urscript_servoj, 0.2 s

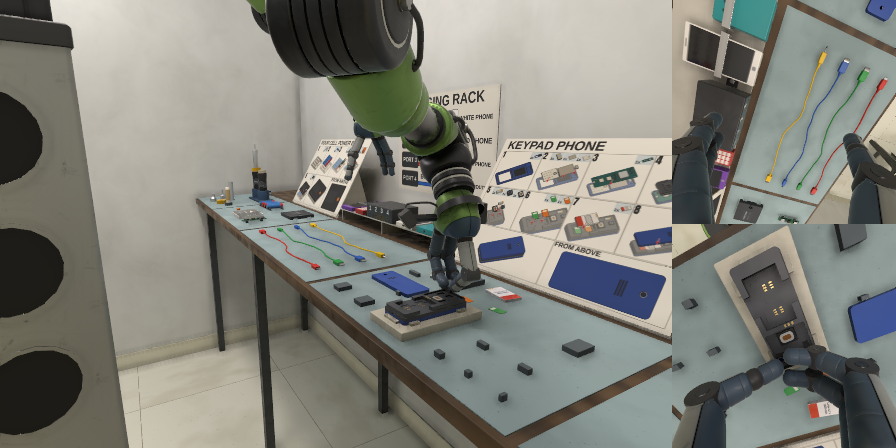R joints -19 2 76 -25 -109 -39, 398 -158 45, 0 0 -100, 55 84 0, 0, tips 0 -9 130, 12 8 131, -12 6 130. L joints 2 48 28 -1 -116 -2, 638 238 186, 0 0 -100, -100 0 0, 126, tips 0 75 145, 12 -74 147, -12 -74 147. Torso joints 816. Base. Camera -132 -477 280, 66 72 -21, 74 -68 -2
servoj([-0.3310, 0.0286, 1.3182, -0.4281, -1.9002, -0.6805]) # right
rq_move(255) # right
set_thumb([0.000, -0.009, 0.130]) # right
set_index([0.012, 0.008, 0.131]) # right
set_middle([-0.012, 0.006, 0.130]) # right
servoj([0.0275, 0.8381, 0.4805, -0.0199, -2.0161, -0.0298]) # left
rq_move(0) # left
set_thumb([0.000, 0.075, 0.145]) # left
set_index([0.012, -0.074, 0.147]) # left
set_middle([-0.012, -0.074, 0.147]) # left
set_torso([0.816])
set_base([0.000, 0.000, 0.0000])

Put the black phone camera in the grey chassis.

servoj([-0.3334, 0.0641, 1.2586, -0.4103, -1.8776, -0.6561]) # right
set_thumb([0.000, -0.005, 0.128]) # right
set_index([0.012, 0.004, 0.129]) # right
set_middle([-0.012, 0.005, 0.130]) # right
servoj([0.0275, 0.8370, 0.4829, -0.0198, -2.0174, -0.0298]) # left
set_base([0.000, 0.000, 0.0001])
